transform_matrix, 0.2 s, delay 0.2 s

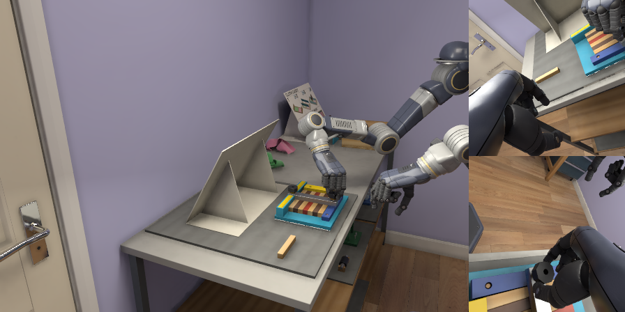R 484 41 85, 1 1 -100, -54 84 0, 17, tips 15 25 124, 15 70 125, 7 43 74, -10 40 66, -21 40 59. L 374 259 146, 17 -2 -99, -98 14 -17, 26, tips 15 -19 124, 15 -75 125, 7 -44 74, -10 -40 66, -22 -39 59. Base. Camera 617 1178 596, 15 -94 -32, -99 -15 -4
right matrix: -0.839 -0.545 0.006 0.484 -0.545 0.839 0.006 0.041 -0.008 0.001 -1.000 0.085; gripper: 0.017; thumb: 0.015 0.025 0.124; index: 0.015 0.070 0.125; middle: 0.007 0.043 0.074; ring: -0.010 0.040 0.066; little: -0.021 0.040 0.059
left matrix: -0.138 -0.976 0.169 0.374 -0.990 0.136 -0.025 0.259 0.001 -0.171 -0.985 0.146; gripper: 0.026; thumb: 0.015 -0.019 0.124; index: 0.015 -0.075 0.125; middle: 0.007 -0.044 0.074; ring: -0.010 -0.040 0.066; little: -0.022 -0.039 0.059
base: 0.000 0.000 0.000

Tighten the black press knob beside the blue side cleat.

right matrix: -1.000 0.024 0.005 0.484 0.024 1.000 0.000 0.041 -0.005 0.000 -1.000 0.084; gripper: 0.000; thumb: 0.017 0.047 0.117; index: 0.018 0.048 0.118; middle: 0.007 0.043 0.071; ring: -0.010 0.040 0.063; little: -0.021 0.040 0.056
left matrix: -0.138 -0.976 0.169 0.374 -0.990 0.136 -0.023 0.259 0.000 -0.171 -0.985 0.146; index: 0.015 -0.076 0.125; little: -0.021 -0.039 0.059
